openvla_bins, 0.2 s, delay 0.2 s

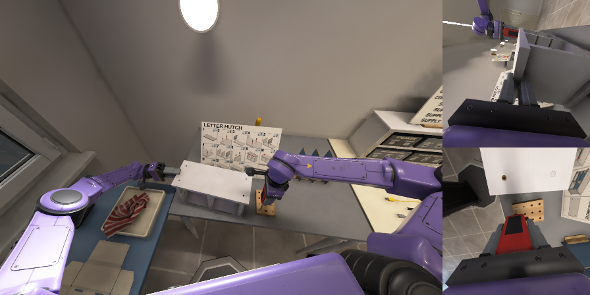R 183 192 589, 0 67 74, 13 -73 67, 46. L -202 120 693, 100 5 -5, 0 67 74, 16. Base. Head -10 48. Camera 759, 0 -67 -74

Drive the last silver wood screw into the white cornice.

128 128 127 128 128 128 98 128 128 128 128 128 128 0 128 128 128 128 128
